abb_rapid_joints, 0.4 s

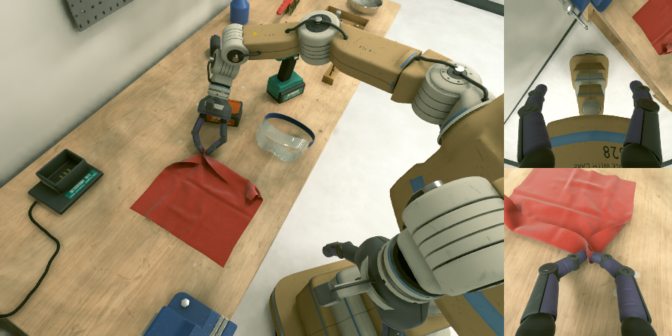R joints 81 64 -99 49 -54 51 117, 461 -485 24, 37 61 -70, 86 -51 1, 0, tips 0 -8 145, 0 8 145. L joints 147 -14 -117 75 -63 63 -89, 347 4 277, 0 0 -100, 0 -100 0, 126, tips 0 75 146, 0 -74 147. Torso joints 506. Camera 536 38 709, -22 -52 -82, -96 27 9
T_ROB_R: MoveAbsJ [81.2,64.1,-99.0,48.7,-53.5,50.9,117.5], vmax, fine, tool0;
T_ROB_R: g_MoveTo 0.0;
T_ROB_R: Set_thumb [0.0,-8.3,144.9];
T_ROB_R: Set_index [0.0,8.1,144.8];
T_ROB_L: MoveAbsJ [147.1,-13.7,-116.9,75.1,-63.2,62.5,-89.2], vmax, fine, tool0;
T_ROB_L: g_MoveTo 126.1;
T_ROB_L: Set_thumb [0.0,74.6,146.0];
T_ROB_L: Set_index [0.0,-74.1,146.5];
Set_torso [506.1];

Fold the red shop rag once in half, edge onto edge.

T_ROB_R: MoveAbsJ [81.1,63.4,-100.0,47.1,-53.3,52.3,117.0], vmax, fine, tool0;
T_ROB_R: Set_thumb [0.0,-4.3,142.9];
T_ROB_R: Set_index [0.0,1.1,141.8];
